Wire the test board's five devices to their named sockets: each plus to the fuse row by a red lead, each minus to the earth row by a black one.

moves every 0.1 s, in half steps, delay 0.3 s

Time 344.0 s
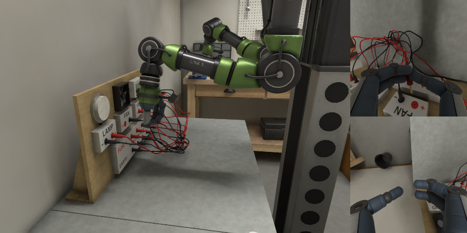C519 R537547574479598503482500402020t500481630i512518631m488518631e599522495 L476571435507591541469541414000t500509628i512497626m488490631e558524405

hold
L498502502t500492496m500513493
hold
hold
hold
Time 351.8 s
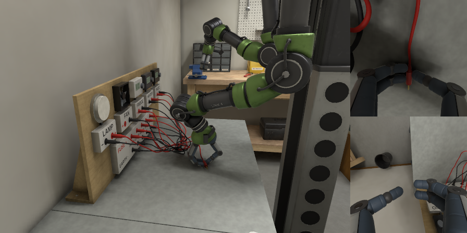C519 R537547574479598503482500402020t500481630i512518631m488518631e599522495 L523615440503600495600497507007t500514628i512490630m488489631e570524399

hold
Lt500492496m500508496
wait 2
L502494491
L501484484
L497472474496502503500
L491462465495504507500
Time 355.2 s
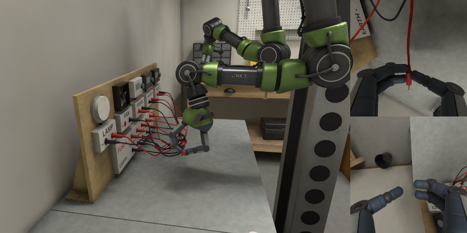C519 R537547574479598503482500402020t500481630i512518631m488518631e599522495 L501584405458589481590537477004t500512627i512490629m488490630e591520395

L484472536505554495500
L481472538505558495500
L481472538506560497500
L479472537507560497500
L476474535508562498500
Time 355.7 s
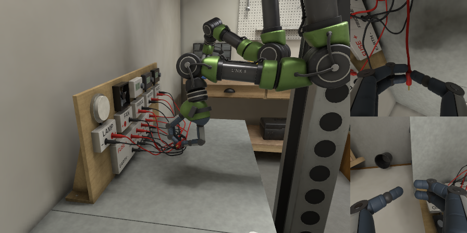C519 R537547574479598503482500402020t500481630i512518631m488518631e599522495 L498579412456590496580537453004t500512627i512490630m488490630e590520394

L472474536507562497500
L470478534507562497500
L466480533506560497500
L463482532506560497500
L459484532505560495500
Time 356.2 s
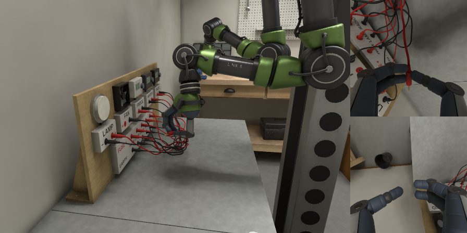C519 R537547574479598503482500402020t500481630i512518631m488518631e599522495 L493574420462590519554539425004t500512627i512490630m488490630e587521396

L459486530505560495500
L457488529503562493500
L454490527503562493500
L452494526503562493500
L452496526503560493500
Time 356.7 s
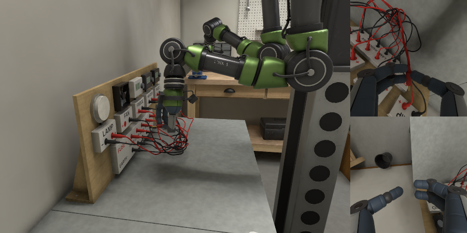C519 R537547574479598503482500402020t500481630i512518631m488518631e599522495 L485571427477590536520540411004t500512627i512490630m488490630e577523400

L452500526503560493500
L452504526501558494500
L452512528501544496500
L455518529
L464520525
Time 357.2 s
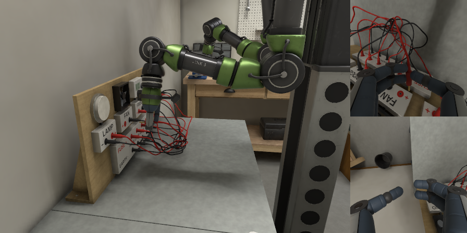C519 R537547574479598503482500402020t500481630i512518631m488518631e599522495 L476570432498591542484542411004t500511627i512490630m488490630e562524404

L473518519
L485512509
hold
hold
hold
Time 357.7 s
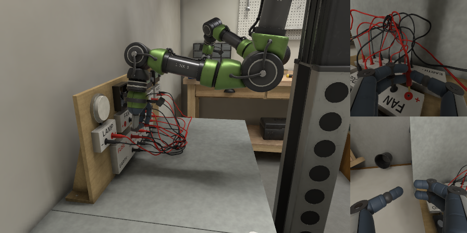C519 R537547574479598503482500402020t500481630i512518631m488518631e599522495 L468574437504590543474542413004t500511627i512490630m488490630e554524406

L502498500500502500500
hold
hold
hold
hold
L498496498499504494500
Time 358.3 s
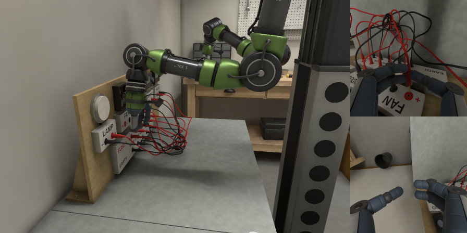C519 R537547574479598503482500402020t500481630i512518631m488518631e599522495 L468574437504590543474542413004t500511627i512490630m488490630e553524406

L493492497496508491500
L489488498495512487500
L487490498496510489500
L488494500
L488500502
L490502502
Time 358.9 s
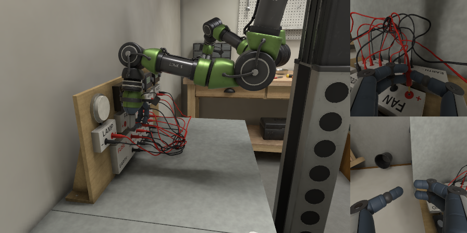C519 R537547574479598503482500402020t500481630i512518631m488518631e599522495 L467573437512591540472542414004t500511627i512490630m488490630e548523407

L491504504
L493506503
L493506505
L494504503
L494502503
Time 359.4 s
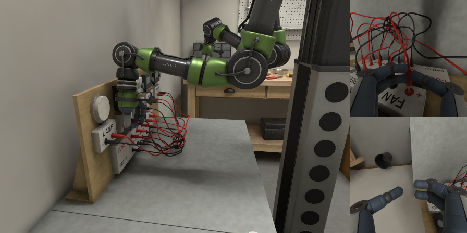C519 R537547574479598503482500402020t500481630i512518631m488518631e599522495 L464574438513591540472542414004t500511627i512490630m488490630e545523408

L494500501
L492498500
L492496500
L492496500
hold
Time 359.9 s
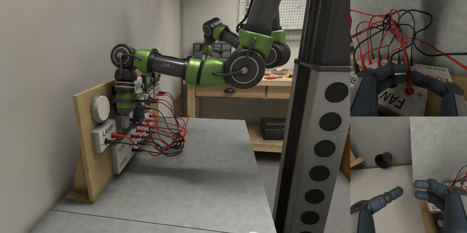C519 R537547574479598503482500402020t500481630i512518631m488518631e599522495 L463575438513591540472542414004t500511627i512490630m488490630e544522409

L502500500
hold
hold
hold
hold
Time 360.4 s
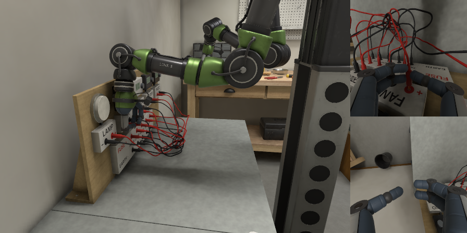C519 R537547574479598503482500402020t500481630i512518631m488518631e599522495 L462575438513591540472542414004t500511627i512490630m488490630e543522409

hold
L502498500t500490494i500509495m500511494
L498496500500500502500t500486491i500512493m500514492
L492496502499500504500t500485490
L488496502499498506500i500512493
L484496503502498510500i500513492m500514491
L482496503502496512500t500487491m500515490
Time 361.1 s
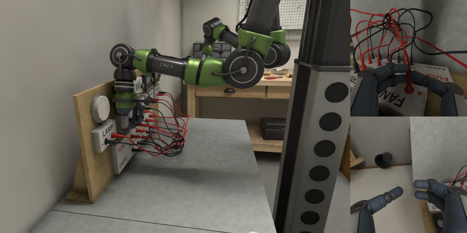C519 R537547574479598503482500402020t500481630i512518631m488518631e599522495 L462575438513591540471542414003t500511627i512491630m488491630e543522409

L484496503502496512500
L480494504503494514500
L478494504503494514500
L474496505
L471496506
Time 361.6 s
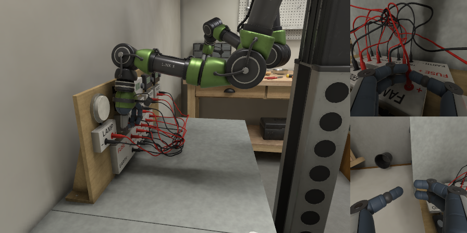C519 R537546574479598503482500402020t500481630i512518631m488518631e599522495 L461574438507591540471541413002t500509626i512490630m488490631e545523408

L471496506
hold
hold
hold
hold
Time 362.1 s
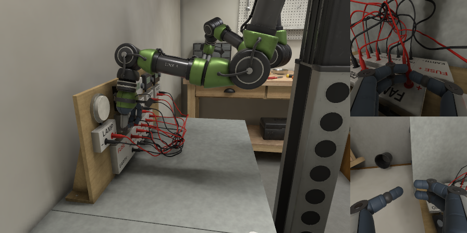C519 R538546574479598504482500402020t500481630i512518631m488518631e599522495 L460574439502591541471540413002t500509626i512490629m488491631e545523408

hold
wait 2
L491500504t500492495i500507496m500508495
L500500502t500499500i500501500m500501500
L502500502t500501500i500499500m500499500
L502498500t500503500i500497500m500498500
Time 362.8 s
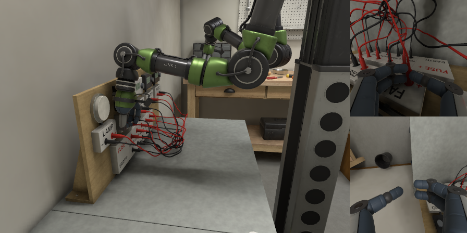C519 R538546574479598504482500402020t500481630i512518631m488518631e599522495 L459574439502591541471540413002t500510626i512490629m488491631e545523408

L507484493t500504500i500496500m500497499
L517464480t500507501i500494500m500492499
L538446462496498503500t500507502i500495501
L556434444491496506500t500504502i500496501m500495500
L579432424483494509500
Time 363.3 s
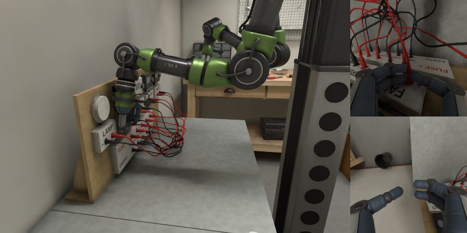C519 R536547574480598503482500402020t500481630i512518631m488518631e599522495 L459573438501591541471540413009t500513627i512487629m488488631e547523408

L592432407478492512500
L591440389476490513500t500500501
L579448373474490513500
L560458358474490511500
L545464351472490512500
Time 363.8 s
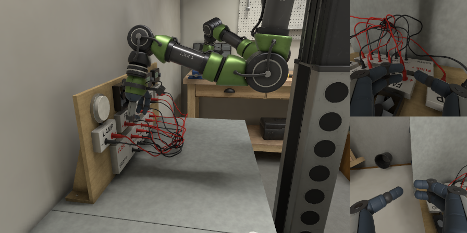C519 R537547574479598503482500402020t500481630i512518631m488518631e599522495 L472560425494594533472530409020t500519629i512482630m488482631e563524403

L534470349472490514500
L529472356474490513500
L526476373478490510500
L523480396481492508500
L515488430487494505500
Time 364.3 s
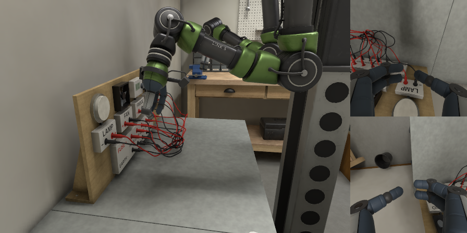C519 R537547574479598503482500402020t500481630i512518631m488518631e599522495 L482552396484597515477511403020t500519629i512482630m488482631e578523404

hold
hold
hold
L500500500498500500500
hold
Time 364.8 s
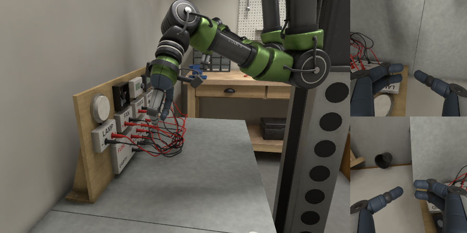C519 R537547574479598503482500402020t500481630i512518631m488518631e599522495 L485549379479598505481501402020t500519629i512482630m488482631e581523406

L502500500
hold
hold
hold
hold
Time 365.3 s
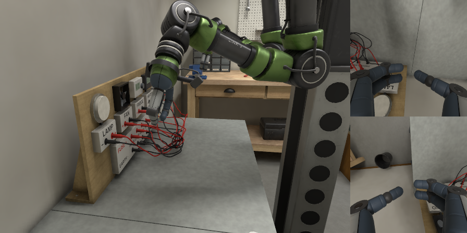C519 R537547574479598503482500402020t500481630i512518631m488518631e599522495 L485549379479598504481500402020t500519629i512482630m488482631e581523406

hold
hold
hold
hold
hold
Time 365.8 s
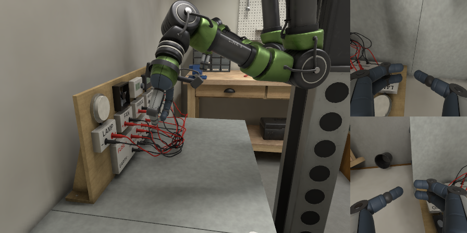C519 R537547574479598503482500402020t500481630i512518631m488518631e599522495 L485549379479598504481500402020t500519629i512482630m488482631e581523406

hold
hold
hold
hold
hold
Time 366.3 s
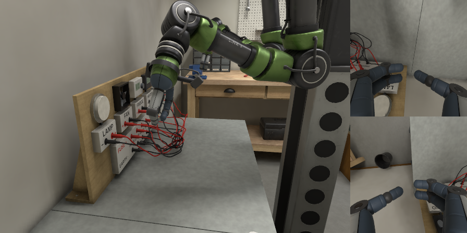C519 R537547574479598503482500402020t500481630i512518631m488518631e599522495 L485549379479598504481500402020t500519629i512482630m488482631e581523406

done
